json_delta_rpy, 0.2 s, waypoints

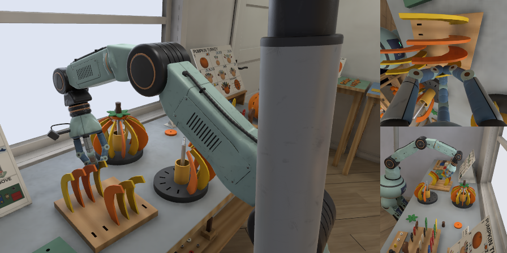R 518 7 124, -42 4 -91, 73 -58 -36, 3, tips 0 -10 146, 6 2 146, -11 6 147. Base. Camera -90 413 564, 53 -75 -40, -80 -60 8

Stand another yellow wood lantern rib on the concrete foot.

{"arm": {"position": {"x": 0.0, "y": 0.0, "z": 8.0}, "grip": 0.00, "thumb": {"thumb_x": 0.0, "thumb_y": 12.4, "thumb_z": -6.4}, "index": {"index_x": -15.6, "index_y": -8.5, "index_z": -11.1}, "middle": {"middle_x": 19.0, "middle_y": -10.1, "middle_z": -11.6}}, "base": {"forward": 0.0, "left": -0.1, "turn_left": 0.0}}
